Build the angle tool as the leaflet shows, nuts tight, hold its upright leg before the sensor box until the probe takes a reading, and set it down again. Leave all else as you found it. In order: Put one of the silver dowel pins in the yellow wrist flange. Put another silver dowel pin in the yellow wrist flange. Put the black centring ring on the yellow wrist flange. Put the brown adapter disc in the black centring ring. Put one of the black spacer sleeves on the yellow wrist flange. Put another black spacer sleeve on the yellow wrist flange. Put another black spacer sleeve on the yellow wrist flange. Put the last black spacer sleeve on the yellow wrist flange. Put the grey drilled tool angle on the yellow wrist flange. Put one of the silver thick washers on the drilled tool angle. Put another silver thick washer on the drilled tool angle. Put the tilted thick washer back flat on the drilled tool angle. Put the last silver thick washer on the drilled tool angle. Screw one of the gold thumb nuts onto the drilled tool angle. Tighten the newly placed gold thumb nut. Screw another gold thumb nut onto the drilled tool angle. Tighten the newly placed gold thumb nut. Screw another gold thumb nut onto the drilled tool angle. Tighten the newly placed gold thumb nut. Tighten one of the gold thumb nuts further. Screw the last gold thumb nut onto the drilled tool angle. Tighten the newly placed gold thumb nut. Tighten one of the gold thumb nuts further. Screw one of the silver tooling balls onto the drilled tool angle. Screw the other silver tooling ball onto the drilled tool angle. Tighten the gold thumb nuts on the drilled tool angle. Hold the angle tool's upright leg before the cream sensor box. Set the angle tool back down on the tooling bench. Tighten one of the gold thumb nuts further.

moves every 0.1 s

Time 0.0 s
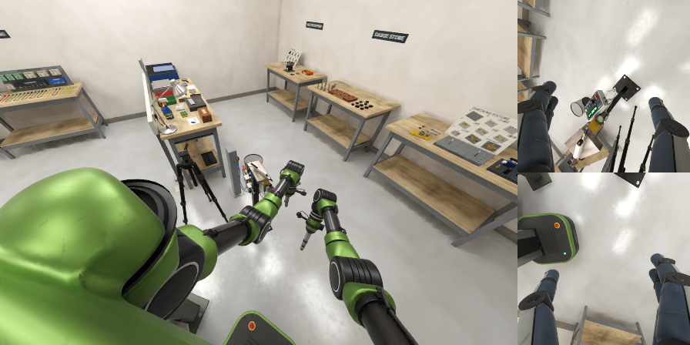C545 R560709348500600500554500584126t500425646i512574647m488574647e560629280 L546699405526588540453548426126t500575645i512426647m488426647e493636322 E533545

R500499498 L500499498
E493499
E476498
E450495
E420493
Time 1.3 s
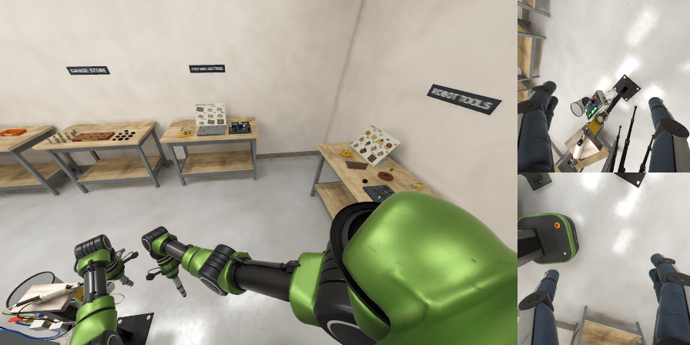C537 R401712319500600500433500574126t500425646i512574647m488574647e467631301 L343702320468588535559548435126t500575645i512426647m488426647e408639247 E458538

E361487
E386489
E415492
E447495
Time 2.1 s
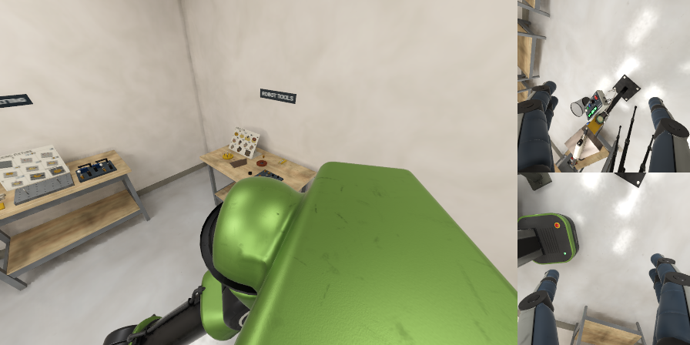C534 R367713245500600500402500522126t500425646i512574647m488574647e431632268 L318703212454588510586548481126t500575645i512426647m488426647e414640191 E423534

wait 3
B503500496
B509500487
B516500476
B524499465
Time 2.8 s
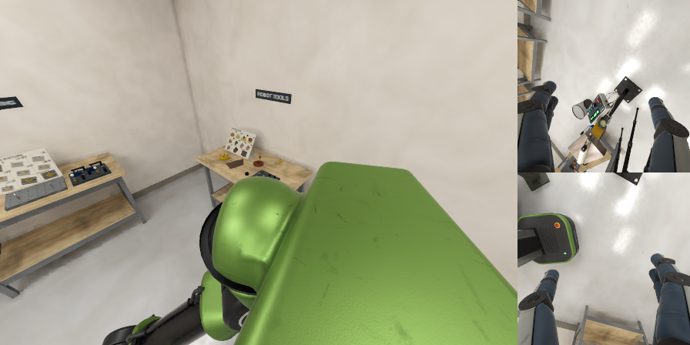C534 R366713245500600500402500522126t500425646i512574647m488574647e429632269 L317703213453588511586548481126t500575645i512426647m488426647e412640192 E423534

B531499455
B537498445
B542498438
B546497431
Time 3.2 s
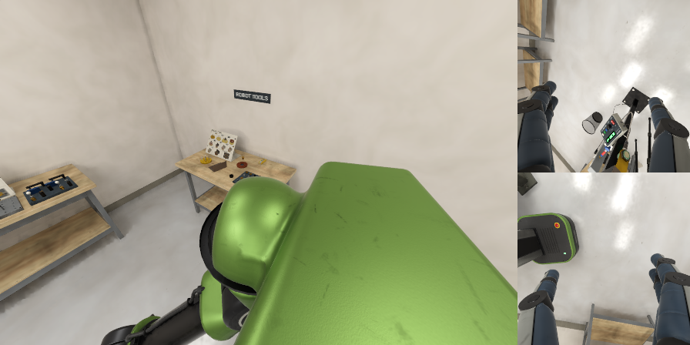C534 R367713246500600500402500522126t500425646i512574647m488574647e430632269 L318703213454588511586548481126t500575645i512426647m488426647e414640192 E423534

B550497426
B552496423
B553496422
B552496422
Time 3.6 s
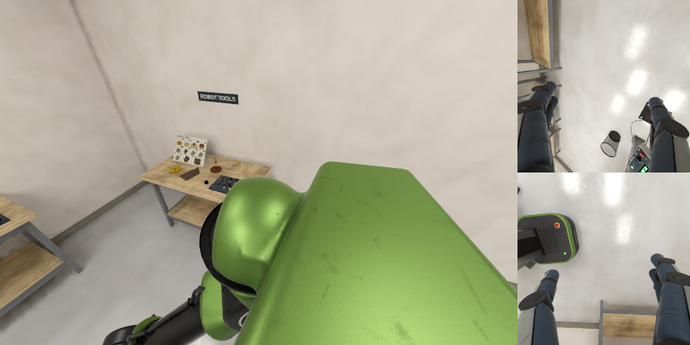C534 R367713245500600500402500522126t500425646i512574647m488574647e431632269 L318703213454588510586548481126t500575645i512426647m488426647e414640192 E423534

B551496423
B549496427
B546497432
B541498439
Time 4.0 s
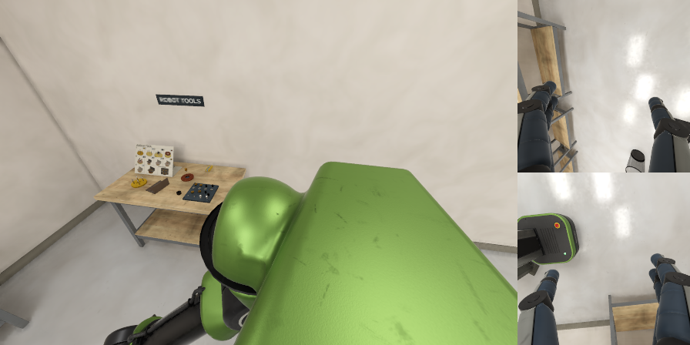C534 R367713245500600500402500522126t500425646i512574647m488574647e432633268 L319703212454588510586547481126t500575645i512426647m488426647e415640191 E423534

B535498447
L503498499 B529499457
B522500467
B515500478
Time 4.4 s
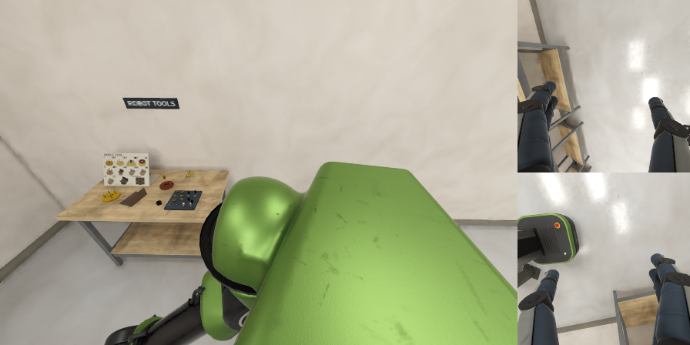C534 R368713245500600500402500522126t500425646i512574647m488574647e433633267 L319703212454588510586547481126t500575645i512426647m488426647e416640190 E423534

B507500489
hold
hold
hold
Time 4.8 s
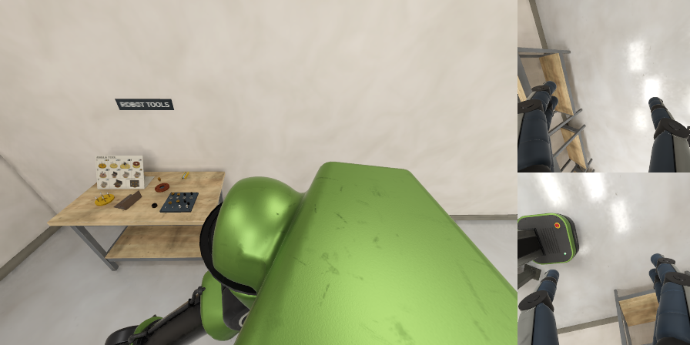C534 R367713245500600500402500522126t500425646i512574647m488574647e432633268 L319703212454588510586548481126t500575645i512426647m488426647e415640191 E423534

hold
hold
hold
hold
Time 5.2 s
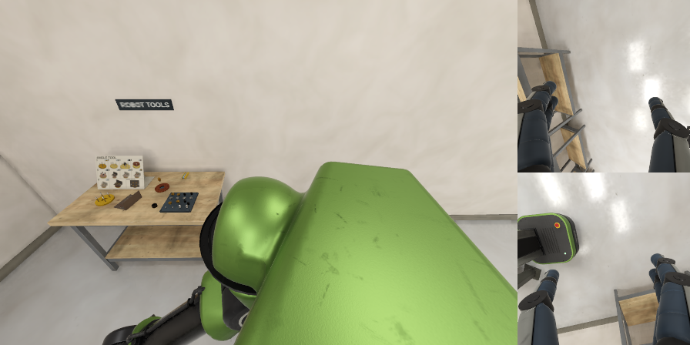C534 R367713245500600500402500522126t500425646i512574647m488574647e431632268 L318703212454588510586547481126t500575645i512426647m488426647e414640191 E423534

hold
hold
hold
B502501499
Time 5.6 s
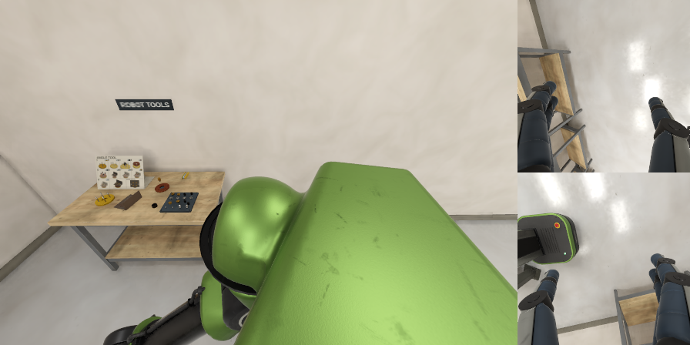C534 R367713245500600500402500522126t500425646i512574647m488574647e431632268 L318703212454588510586548481126t500575645i512426647m488426647e414640191 E423534

B504502497
B507503495
B509504494
B511505492
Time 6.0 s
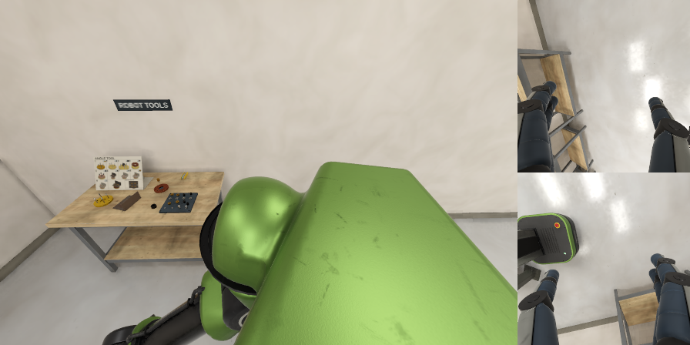C534 R367713245500600500402500522126t500425646i512574647m488574647e430632268 L318703212454588510586548481126t500575645i512426647m488426647e413640191 E423534

B514506490
B516507489
B519508488
B521508486
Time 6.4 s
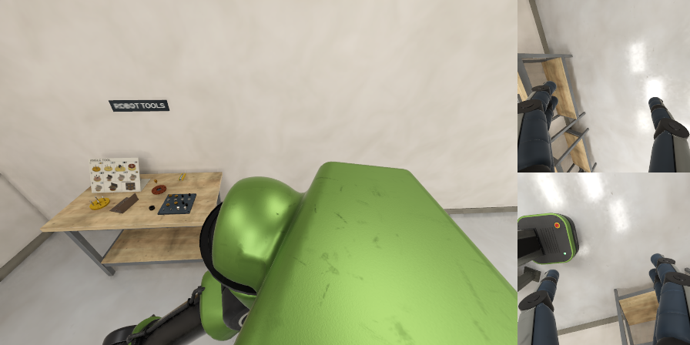C534 R367713245500600500402500522126t500425646i512574647m488574647e430632268 L318703212454588510586548481126t500575645i512426647m488426647e414640191 E423534

B524509483
B525511482
B528512481
B530512480
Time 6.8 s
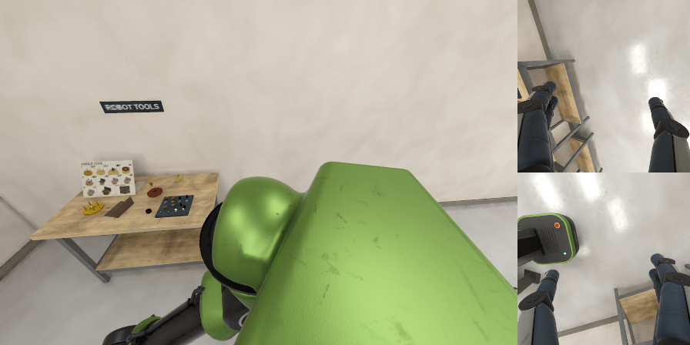C534 R367713245500600500402500522126t500425646i512574647m488574647e431632268 L318703212454588510586548481126t500575645i512426647m488426647e414640191 E423534

B532513478
B534514476
B536515475
B538516474
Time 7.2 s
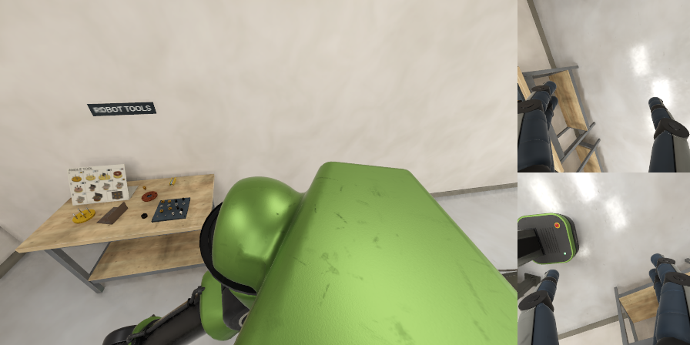C534 R367713245500600500402500522126t500425646i512574647m488574647e430632268 L318703212454588510586548481126t500575645i512426647m488426647e414640191 E423534

B540517472
B543517471
B544517470
B545518469
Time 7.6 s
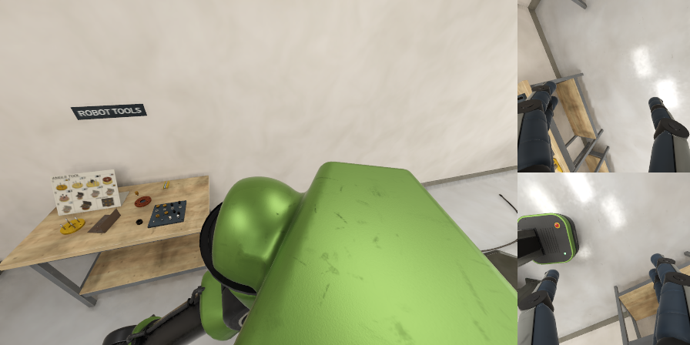C534 R367713245500600500402500522126t500425646i512574647m488574647e430632268 L318703212454588510586548481126t500575645i512426647m488426647e414640191 E423534

B547519467
B549520466
B550520466
B551521465
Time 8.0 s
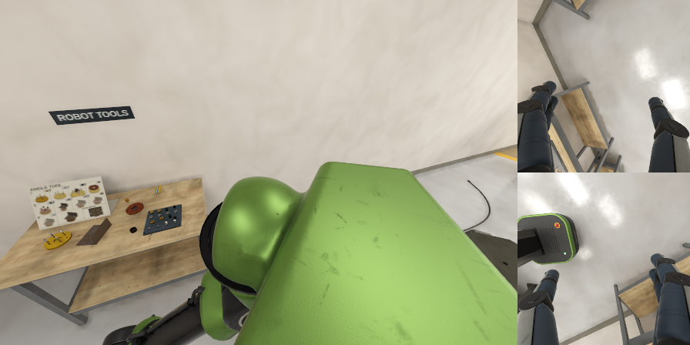C534 R367713245500600500402500522126t500425646i512574647m488574647e431632268 L318703212454588510586548481126t500575645i512426647m488426647e414640191 E423534

B553521464
B554522463
B555522462
B556522461
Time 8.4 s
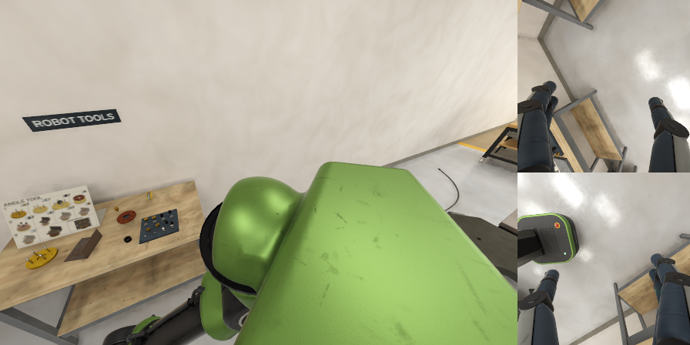C534 R367713245500600500402500522126t500425646i512574647m488574647e431632268 L318703212454588510586548481126t500575645i512426647m488426647e414640191 E423534

B557522461
B558523461
B559523460
B559523459
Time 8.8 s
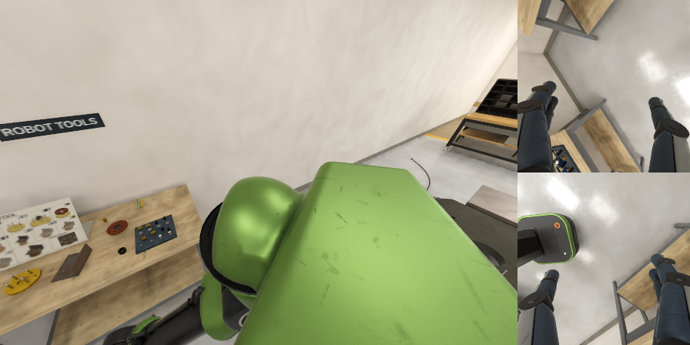C534 R367713245500600500402500522126t500425646i512574647m488574647e428632269 L318703212454588510586548481126t500575645i512426647m488426647e410640192 E423534

B559523459
B560524459
B560524459
B560524459
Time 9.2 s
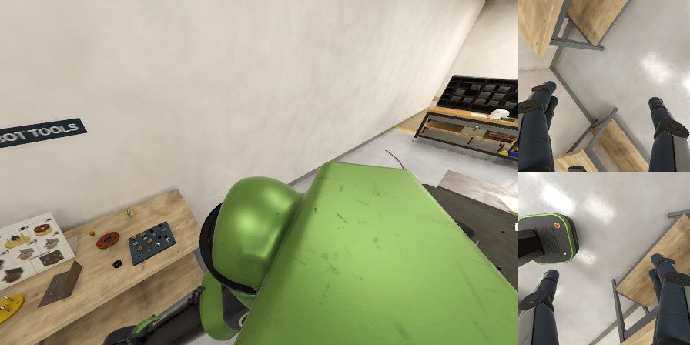C534 R367713245500600500402500522126t500425646i512574647m488574647e428632269 L318703212454588510586548481126t500575645i512426647m488426647e410640192 E423534

B560523459
B561523459
B560524459
B560524459
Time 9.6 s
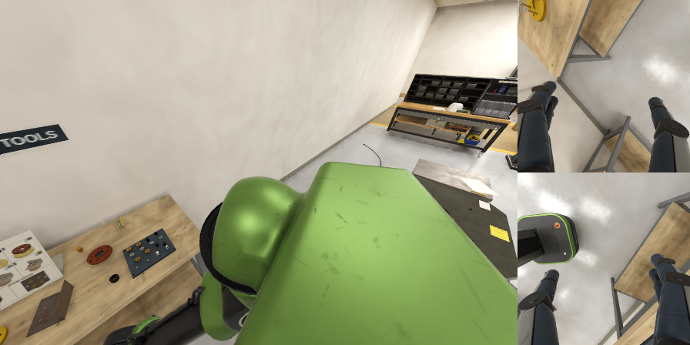C534 R367713245500600500402500522126t500425646i512574647m488574647e431632268 L318703212454588510586548481126t500575645i512426647m488426647e414640191 E423534

B560524459
B559523459
B558523460
B558523460
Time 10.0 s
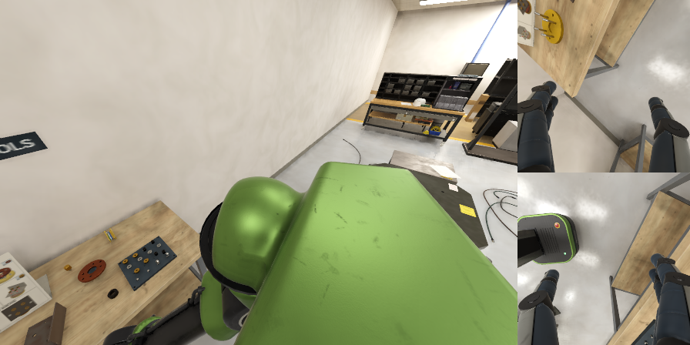C534 R367713245500600500402500522126t500425646i512574647m488574647e429632269 L318703212454588510586548481126t500575645i512426647m488426647e411640192 E423534

B557523461
B556522461
B555521462
B555521463
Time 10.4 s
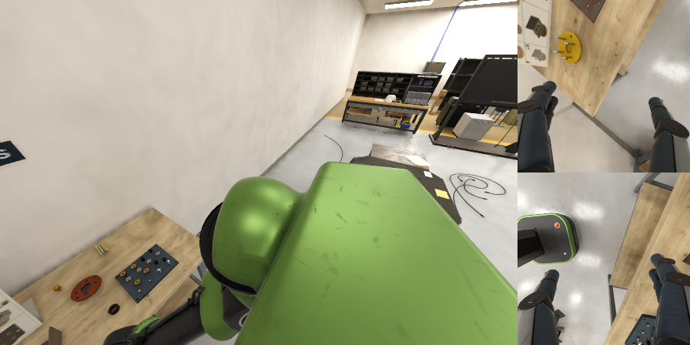C534 R367713245500600500402500522126t500425646i512574647m488574647e429632269 L318703212454588510586548481126t500575645i512426647m488426647e411640192 E423534

B553521464
B552521465
B550520465
B549520466
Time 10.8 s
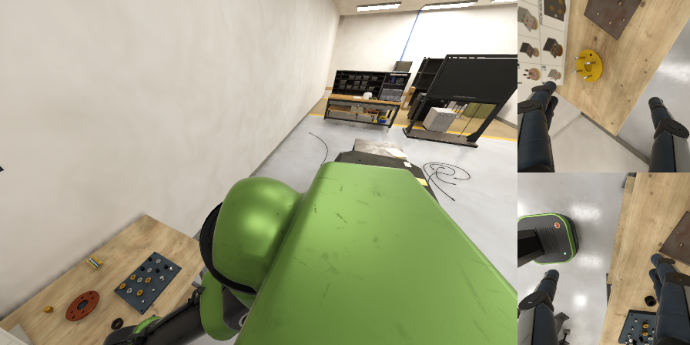C534 R367713245500600500402500522126t500425646i512574647m488574647e431632268 L318703212454588510586548481126t500575645i512426647m488426647e414640191 E423534

B548519467
B546519469
B544518470
B542517471
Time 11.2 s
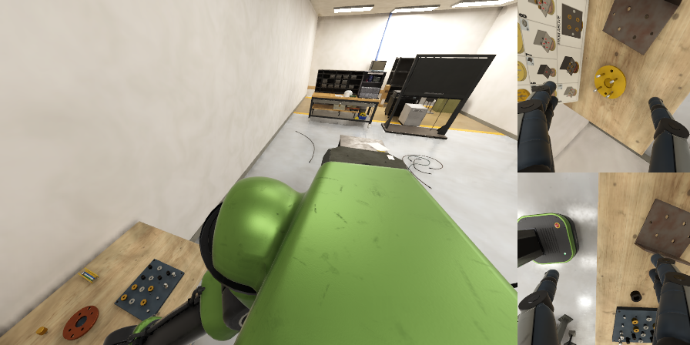C534 R367713245500600500402500522126t500425646i512574647m488574647e431632268 L319703212454588510586547481126t500575645i512426647m488426647e415640191 E423534

B541516472
B539516473
B537516474
B535515476
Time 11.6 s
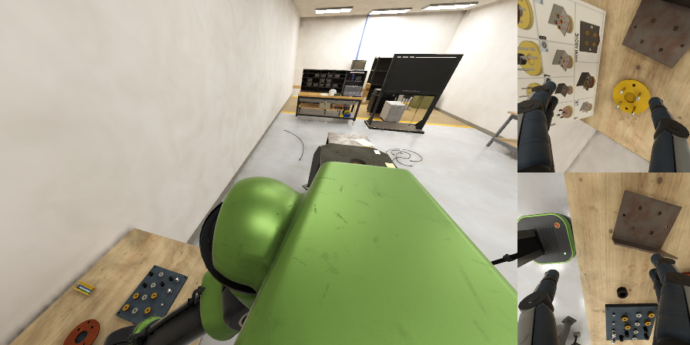C534 R367713245500600500402500522126t500425646i512574647m488574647e430632268 L318703212454588510586548481126t500575645i512426647m488426647e412640191 E423534

B533513478
B530512479
B528512480
B526511482
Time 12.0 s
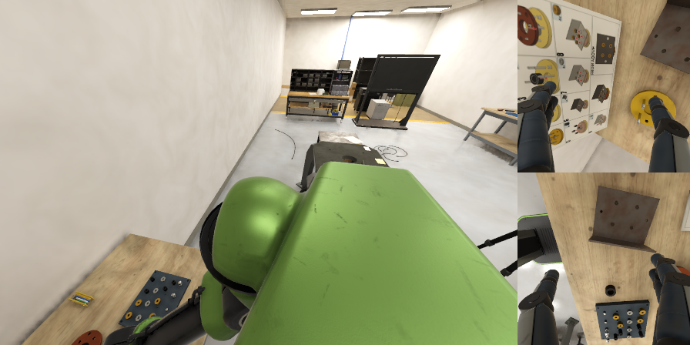C534 R367713245500600500402500522126t500425646i512574647m488574647e432632268 L319703212454588510586548481126t500575645i512426647m488426647e415640191 E423534

B524510483
B522509485
B519508487
B517507489
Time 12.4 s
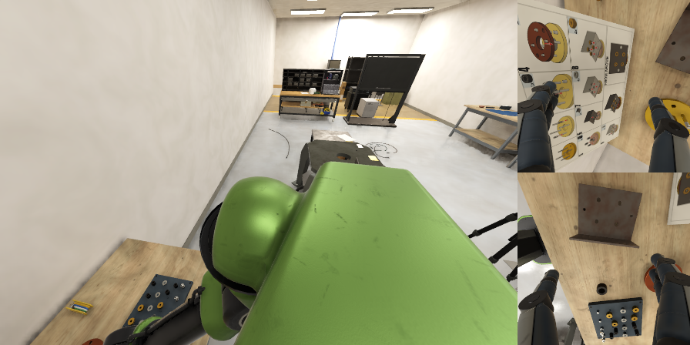C534 R367713245500600500402500522126t500425646i512574647m488574647e431632268 L319703212454588510586548481126t500575645i512426647m488426647e415640191 E423534

B514506490
B512505491
B510504493
B507503495
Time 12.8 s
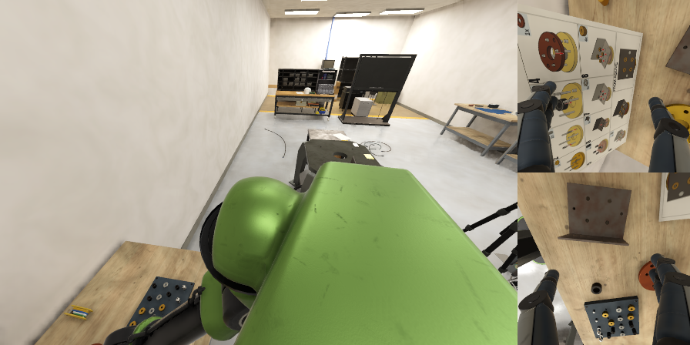C534 R367713245500600500402500522126t500425646i512574647m488574647e431632268 L319703212454588510586548481126t500575645i512426647m488426647e415640191 E423534

B505502497
hold
hold
hold
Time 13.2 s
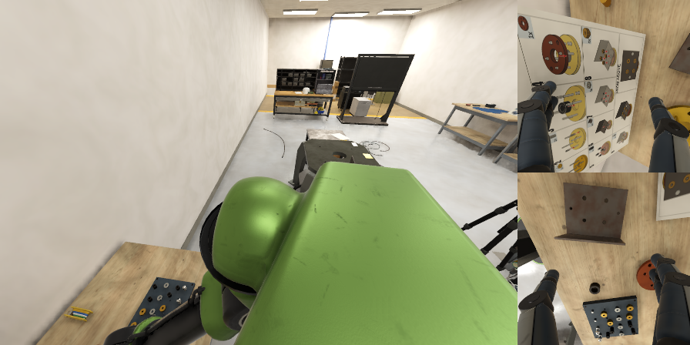C534 R367713245500600500402500522126t500425646i512574647m488574647e432632268 L319703212454588510586548481126t500575645i512426647m488426647e415640191 E423534

hold
E511502
E534507
E566515
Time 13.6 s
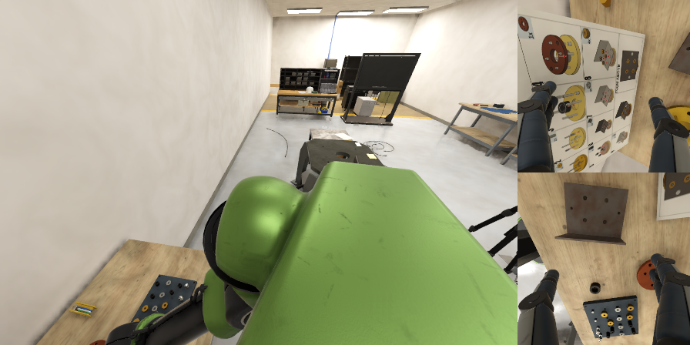C534 R368713250500600500403500525126t500425646i512574647m488574647e432632271 L318703219454588512585548478126t500575645i512426647m488426647e413640194 E425535

E599522
E628529
E649533
E660535
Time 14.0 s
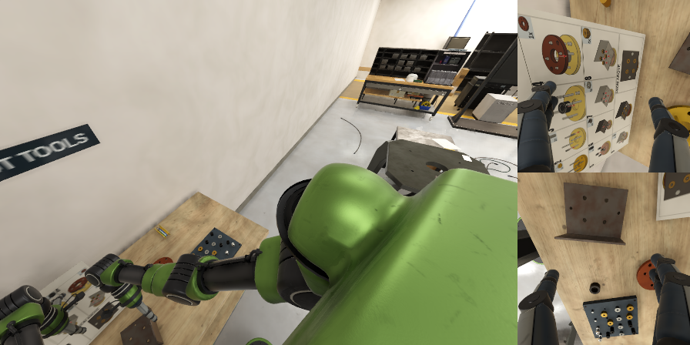C540 R391711307500600500425500566126t500425646i512574647m488574647e458630297 L333700301464588531566548442126t500575645i512426647m488426647e407638237 E451541

E660535
E649533
E627529
E598522
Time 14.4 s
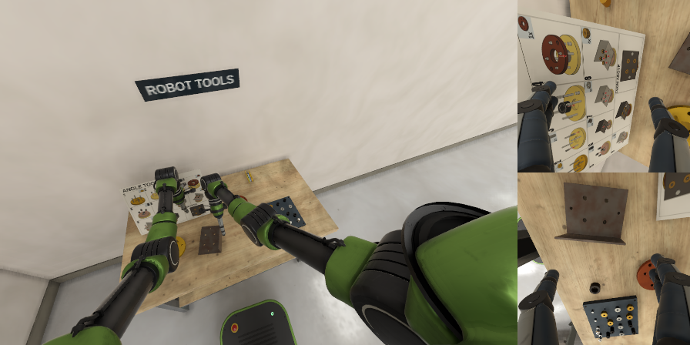C549 R458708357500600500478500598126t500425646i512574647m488574647e506627309 L408698387490588546519548414126t500575645i512426647m488426647e429635291 E488549

E562514
hold
hold
hold
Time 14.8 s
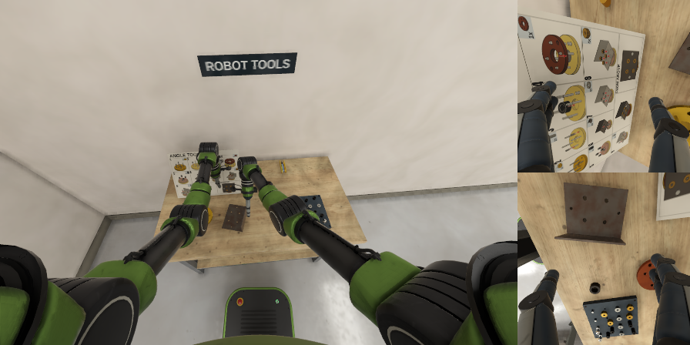C551 R486707364500600500499500600126t500425646i512574647m488574647e523626306 L443697404500588548501548412126t500575645i512426647m488426647e443634305 E500552

hold
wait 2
R504499500501502500500t500502500i500498500m500498500 L501500499501502500500
R509500503502504499500t500511500i500489500m500489500 L502500498501504499500
R518501508503509498500t500512500i500488500m500488500 L503502497503507499500
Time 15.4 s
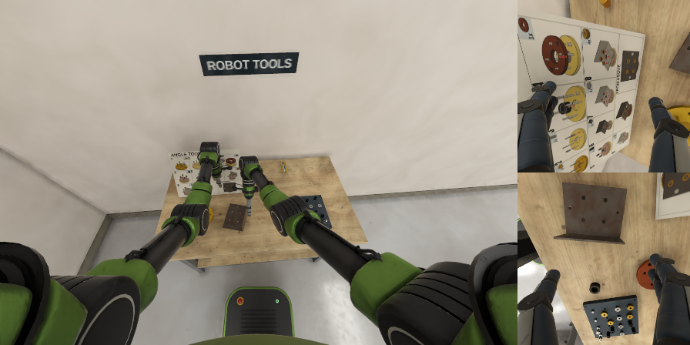C551 R487707364500600501501499600123t500429646i512569647m488569647e523627306 L444697404501588548499548412126t500575645i512426647m488426647e444634305 E500552

R526502513504513497500t500511499i500489499m500489499 L505502496504511498500
R534502516506518496500t500510499i500490499m500490499 L506503494506515498500
R540501518507521495500t500511500i500489500m500489500 L507502493507518497500
R545501517507523494500t500512500i500488500m500488500 L507502491508520497500
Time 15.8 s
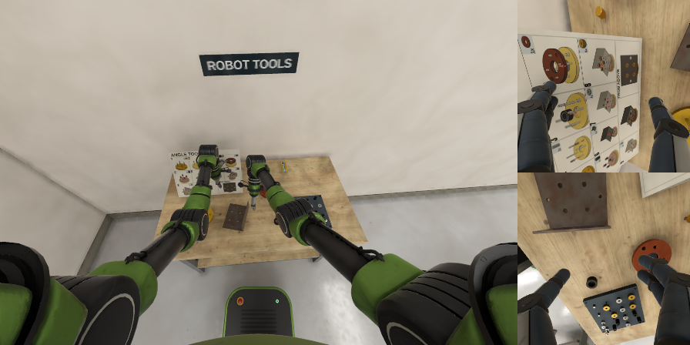C551 R496708369505600505518494598094t500444645i512555646m488555646e528630305 L445698403510585552488553416126t500575645i512426647m488426647e443637302 E500552

R547501516507524494500t500512500i500488500m500488500 L506501489508521498500
R548500513507524495500t500512500i500488500m500488500 L506501488508521498500
R547500512507524495500t500504500i500497500m500497500 L505500487508521499500
R548500511506524495500t500516498i500488499m500488499 L505500485508521499500
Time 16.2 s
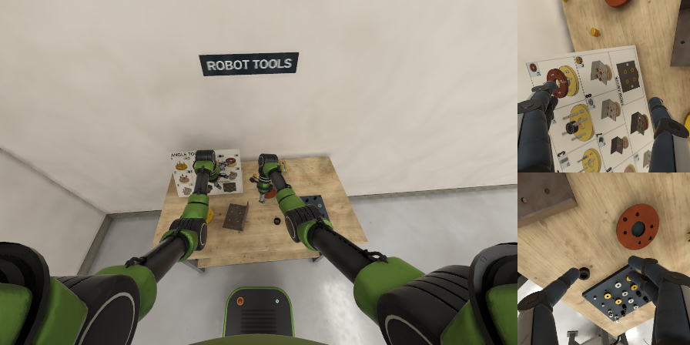C551 R511708375513599510542485590068t500457645i512542647m488542647e536635303 L447698400524580555471560425126t500575645i512426647m488426647e442642295 E500552

R547500510506525495500t500503500i500498500m500498500 L505499484508521500500
R548500507505525496500t500516498i500487499m500487499 L505498483508521500500
R548499504506525496500t500497501i500501501m500501501 L505498481508520501500
R549497501505525496500i500502500m500502500 L505499479508520501500
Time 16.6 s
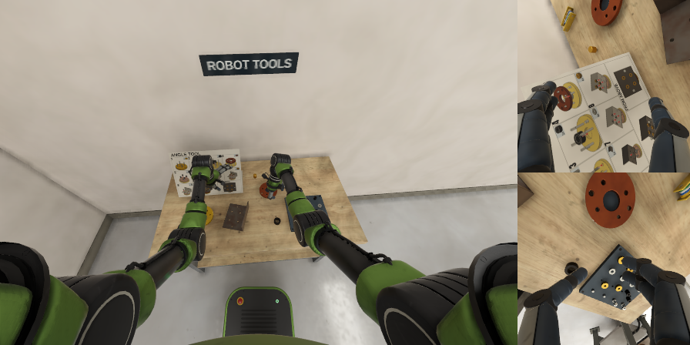C551 R526708378521597511563478574048t500468645i512533646m488533646e543638300 L449698395537575555456566439126t500575645i512426647m488426647e441646288 E500552

R549495500505525496500 L504499478508520502500
R548494499505526497500 L503499478508521502500
R547494498505526497500i500501500m500501500 L502499478507521503500
R546495496505526498500t500499500 L502498478507521504500
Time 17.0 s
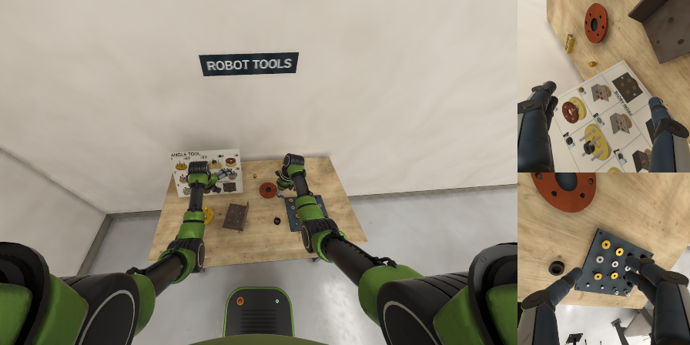C551 R541707378527596510581472552059t500462646i512538646m488538646e549642296 L450698389547572551442569456126t500575645i512426647m488426647e441650281 E500552

R546495493504526498500 L502497477507520504500
R544495490504526498500 L502497476508520505500
R542494487504525498500 L501497475508520505500
R540493485504525499500 L500497474508521505500
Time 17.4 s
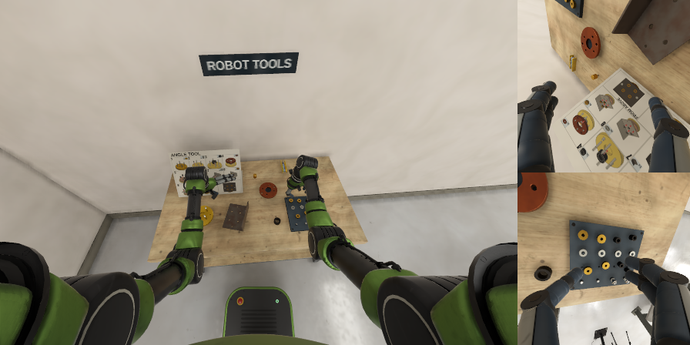C551 R555705376531595506591469526060t500461646i512538646m488538646e554646291 L451697381554570546431569476126t500575645i512426647m488426647e441653274 E500552

R538492484504526499500 L500496474507521506500
R537492484503526500500 L499496473507520506500
R536492484503526500500 L498496473507520507500
R535492482503526500500 L497497472507520507500
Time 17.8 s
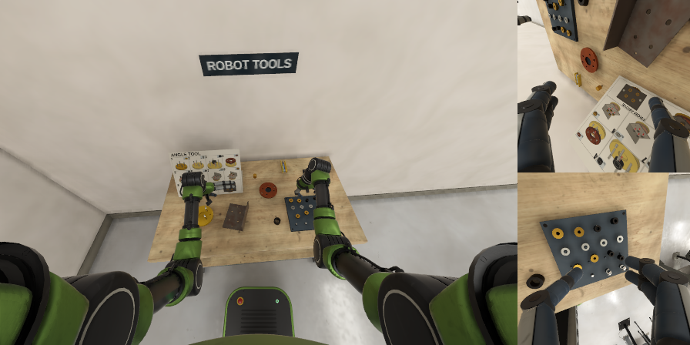C551 R567703372532595500595468499060t500461646i512538646m488538646e558649285 L451696373559571538424565498126t500575645i512426647m488426647e441655267 E500552

R534492480504526500500 L496496473507520508500
R533492479504526501500 L496495472507519509500
R531491479504525501500 L495495471506519509500
R530491478504525502500 L495496471506519509500
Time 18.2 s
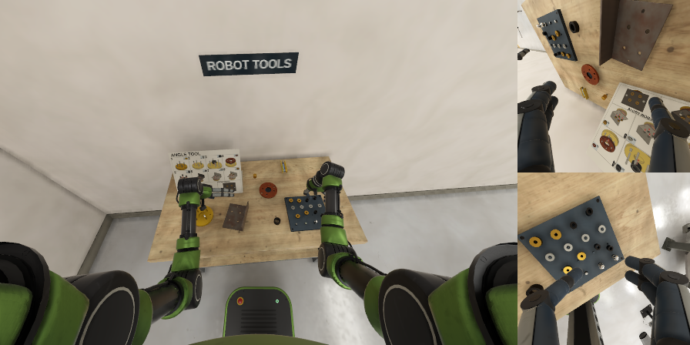C551 R578701365530595495591470471060t500461646i512538646m488538646e561652278 L449695365560574531420557519126t500575645i512426647m488426647e441657259 E500552

R529490478504525502500 L495497470506519510500
R528490477504526503500 L494498470506519510500
R526490477504526503500 L492497471507519511500
R525490476504525503500 L490496472506518511500
